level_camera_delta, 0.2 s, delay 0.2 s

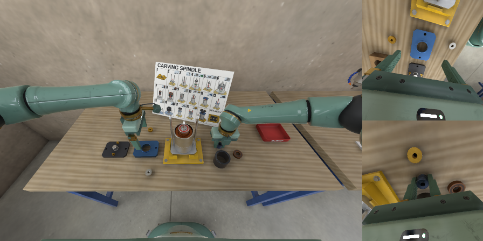R 191 533 312, 0 100 0, 100 0 0, 27. L -167 420 294, 0 100 -1, 1 -1 -100, 106. Base. Head 0 48. Camera 547, 0 74 67, 100 0 0

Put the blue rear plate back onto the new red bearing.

R500500500500500500473 L497570500501500500500 B500500500
